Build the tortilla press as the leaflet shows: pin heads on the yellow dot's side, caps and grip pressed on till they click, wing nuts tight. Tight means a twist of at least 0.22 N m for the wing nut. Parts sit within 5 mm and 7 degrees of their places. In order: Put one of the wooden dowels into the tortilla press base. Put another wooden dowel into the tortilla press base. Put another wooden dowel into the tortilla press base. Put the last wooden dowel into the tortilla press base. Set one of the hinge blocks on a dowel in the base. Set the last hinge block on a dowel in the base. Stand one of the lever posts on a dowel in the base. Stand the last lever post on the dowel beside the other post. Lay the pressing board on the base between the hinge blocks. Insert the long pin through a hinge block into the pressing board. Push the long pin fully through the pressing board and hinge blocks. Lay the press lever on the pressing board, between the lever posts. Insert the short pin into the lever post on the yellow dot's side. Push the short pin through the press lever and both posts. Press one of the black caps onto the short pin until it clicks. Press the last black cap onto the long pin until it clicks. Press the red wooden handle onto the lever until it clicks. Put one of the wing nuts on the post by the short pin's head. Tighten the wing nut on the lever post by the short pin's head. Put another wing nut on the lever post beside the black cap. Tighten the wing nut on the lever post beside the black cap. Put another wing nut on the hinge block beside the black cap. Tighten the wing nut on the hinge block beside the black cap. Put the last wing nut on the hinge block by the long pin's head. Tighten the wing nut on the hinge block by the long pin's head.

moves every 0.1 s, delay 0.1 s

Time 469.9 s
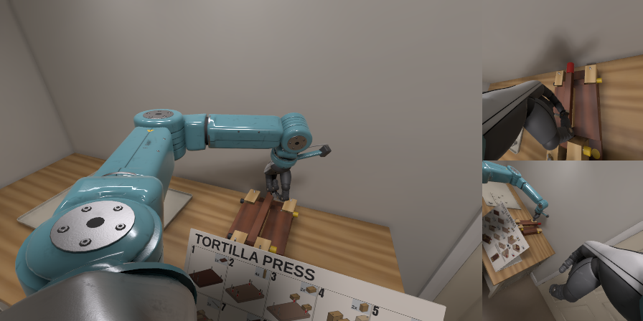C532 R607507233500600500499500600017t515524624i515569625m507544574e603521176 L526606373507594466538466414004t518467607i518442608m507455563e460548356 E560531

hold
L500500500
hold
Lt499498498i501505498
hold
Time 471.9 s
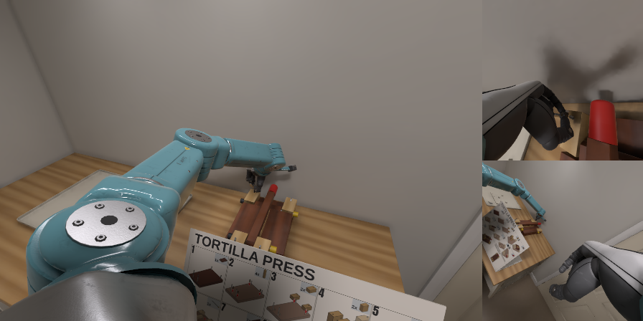C532 R607507233500600500499500600017t515524624i515569625m507544574e603520176 L511635422489599497540502408004t517467606i518442608m507455563e474560355 E560531

hold
hold
L501501500500500502500
L501501500501500504500
L501502499
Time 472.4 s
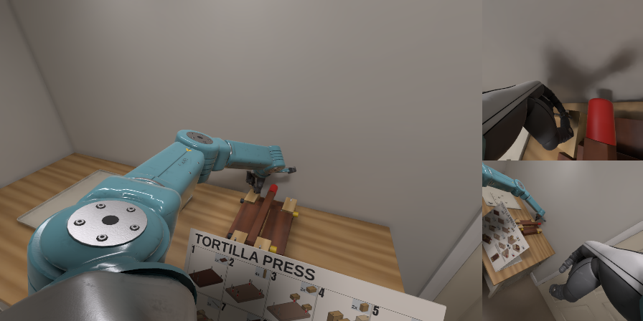C532 R607507233500600500499500600017t515524624i515569625m507544574e603520176 L511636422489599498540503408004t517467606i518442608m507455563e475560355 E560531

L500503500500500501500
L500504500
L500504500
L500504500
L500504500
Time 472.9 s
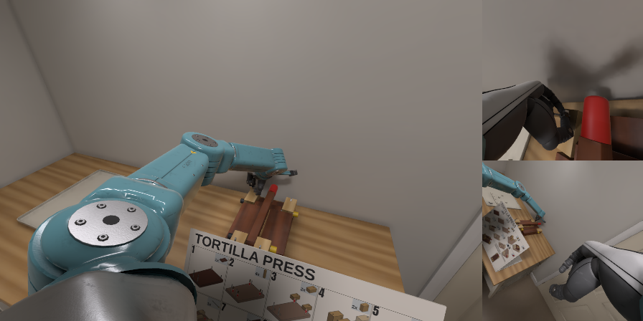C532 R607507233500600500499500600017t515524624i515569625m507544574e603520176 L511637422486599498540504408004t517467606i518442608m507455563e477561355 E560531

hold
hold
hold
Lt500499500i501503499
Lt500501500i500501500
Li500499500
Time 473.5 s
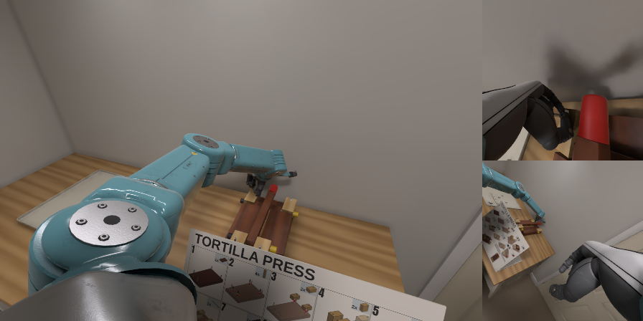C532 R607507233500600500499500600017t515524624i515569625m507544574e603520176 L511638422486599498540504408004t517467607i519442608m507455563e478562354 E560531

Lt500502500i500498500
Lt500502500i500498499
Lt500503500i500497500
Lt500504500i499493499m500501504
Lt500502500m500502507
Li499497500m500502507
Lm500500506
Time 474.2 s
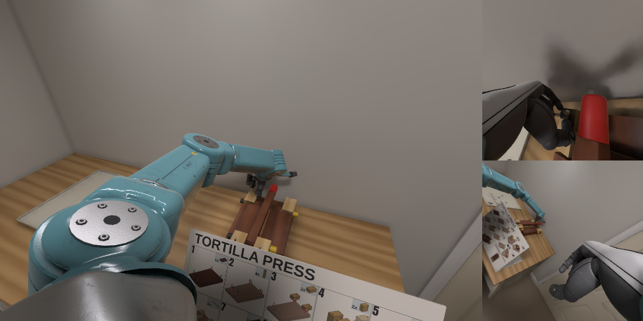C532 R607507233500600500499500600017t515524624i515569625m507544574e603520176 L511638422486599498540504408012t517473607i518434608m507457567e478562355 E560531

L500494500m500499504
L500483500m500499503
L500476496499501500500t499505500i499495499
L499475490498503501500t498511501i498489499
L499481486496509501500t498515506i498485506
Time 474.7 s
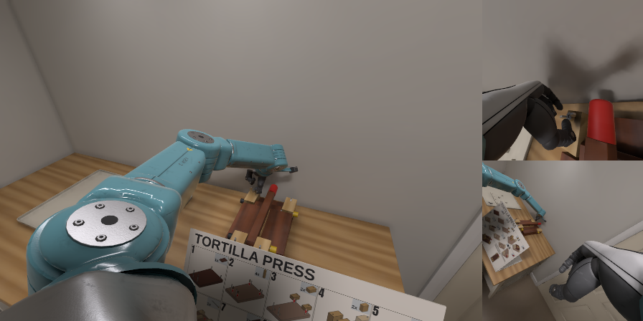C532 R607507233500600500499500600017t515524624i515569625m507544574e603520176 L511633421486599498539504408014t517474607i517432608m507456574e475559355 E560531

L500488487492517501500t498515512i499484515
L501493488489524503500t499515515i499488516
L501495488487528505500t501511511i500494509
L501496489488527505500i500495503e488491500
L501496491490523505500
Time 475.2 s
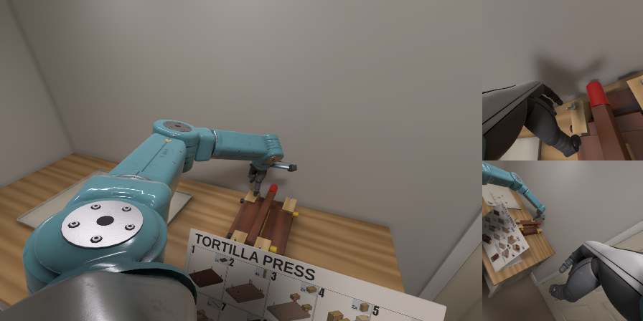C532 R607507233500600500499500600017t515524624i515569625m507544574e603521176 L511626414479597489508491401049t515497623i515410625m507456574e464554356 E560531

L500497494493516504500t500501500
L500499497t499501500
L500500500499502500500
hold
hold
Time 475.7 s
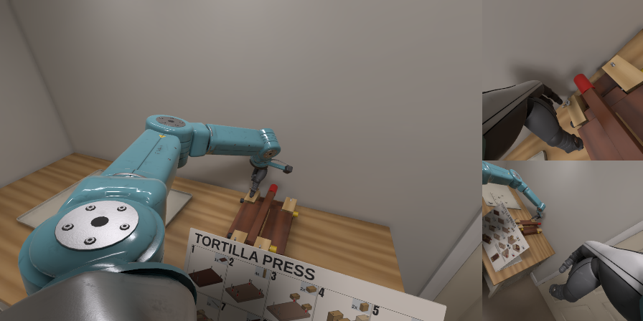C532 R607507233500600500499500600017t515524624i515569625m507544574e603520176 L511625411471595485484480403053t515499625i515406625m507456574e462552356 E560531

hold
hold
L499500500
hold
L499500500
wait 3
L506505506
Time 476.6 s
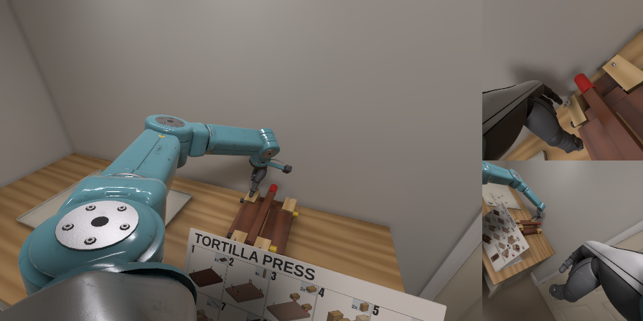C532 R607507233500600500499500600017t515524624i515569625m507544574e603520176 L510625412471595485484480403053t515500625i515406625m507456574e462552356 E560531

L511511511
L510514508
L505513502
L505509493
L506505484
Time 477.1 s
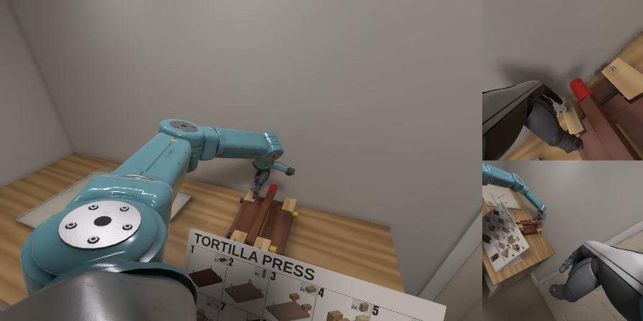C532 R607507233500600500499500600017t515524624i515569625m507544574e603520176 L514630414471595485484480403053t515500625i515406625m507456574e468555356 E560531

L500502480
L491501480
L481500489i501505501
L476500500i500506501
L479501512i499507501
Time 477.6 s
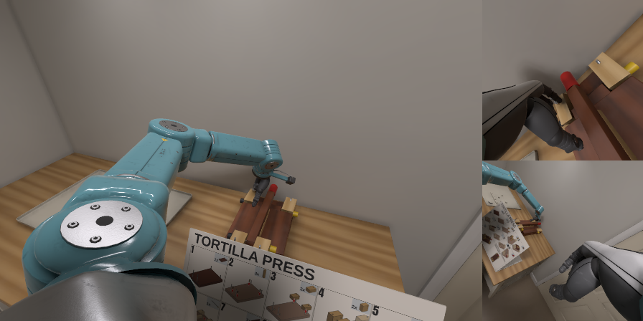C532 R607507233500600500499500600017t515524624i515569625m507544574e603520176 L512631407471595486484481403055t515500625i516402625m507456574e461554356 E560531

L486501521i498505501
L500500524
L512500521i498496500
L521500511i499493499
L524500500i500491499
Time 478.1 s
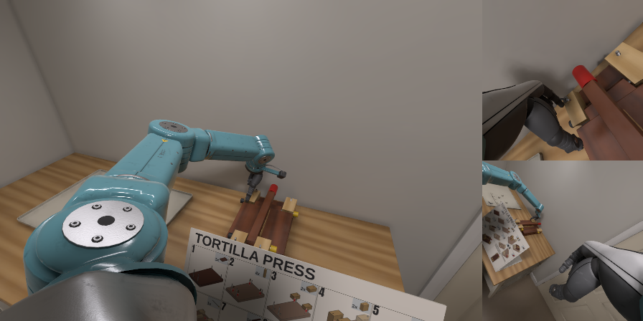C532 R607507233500600500499500600017t515524624i515569625m507544574e603520176 L508631415471594485484480403049t515500625i515415627m507456574e464555356 E560531

L521500488i501493499e511497501
L513499479i502496499
L499499477
L486500481
L478500493i501505501
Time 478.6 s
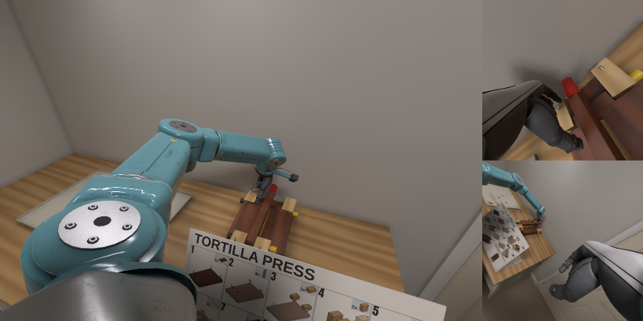C532 R607507233500600500499500600017t515524624i515569625m507544574e603520176 L515631409471595486484481403056t515500625i515401624m507456574e466554356 E560531

L476500504i500507501
L480501515i498508501
L489501523i498505500
L503500524i497500500
L514500520
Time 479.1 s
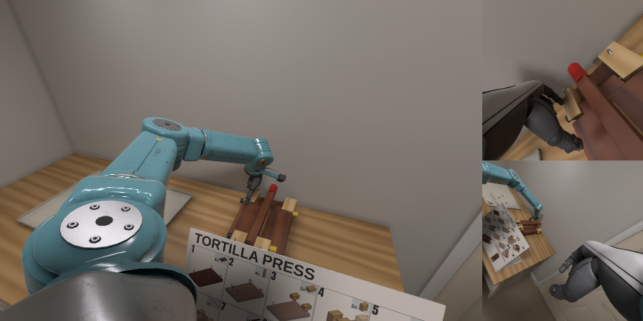C532 R607507233500600500499500600017t515524624i515569625m507544574e603520176 L507631411471595485484480403050t515500625i517412626m507456574e460553356 E560531

L522500509i498492500
L524500497i500492499
L518500485i501493499
L509499478
L495499479i502500500
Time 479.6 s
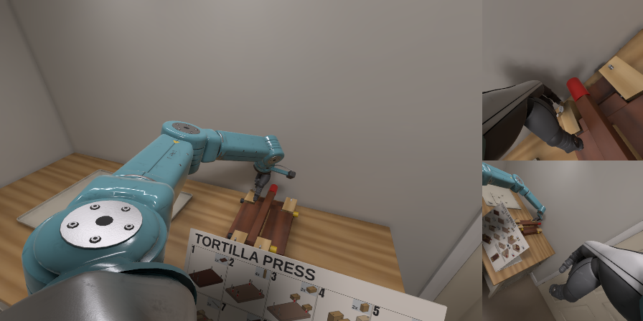C532 R607507233500600500499500600017t515524624i515569625m507544574e603520175 L515631413471595485485480403055t515500625i513404625m507456574e468555356 E560531

L485500484i503504501
L478500495i502507502
L476501506i500508502
L482501518i498508501
L491500525i498504500
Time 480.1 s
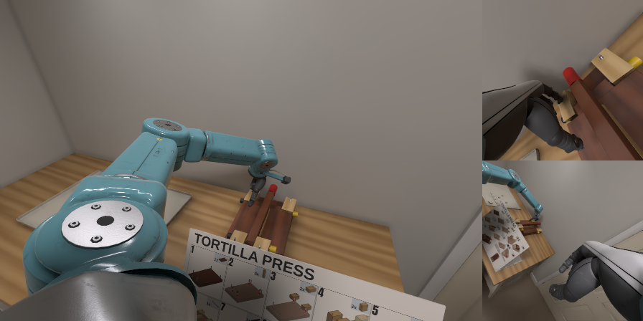C532 R607507233500600500499500600017t515524624i515569625m507544574e603520176 L509631407471595486483481403054t515500625i518406626m507456574e459554356 E560531

L506500523i497500500
L517500517i497495499e527503502
L524500505i498492499e526501502
L524500494i500491499
L516500483i501494499
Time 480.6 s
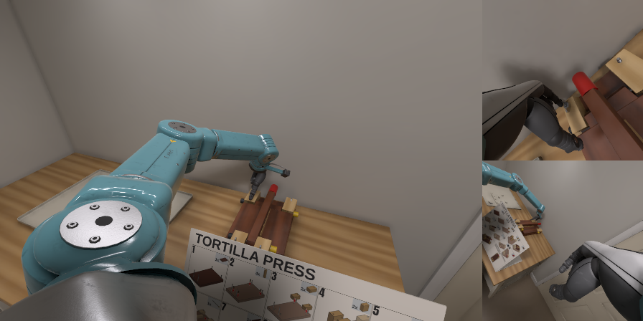C532 R607507233500600500499500600017t515524624i515569625m507544574e603520176 L511631415471594485485480403051t515500625i513411626m507456574e468555356 E560531

L505500477i502497500
L491500479i502501500
L482500486i502504501
L477500499i501507501
L478500510i500508502
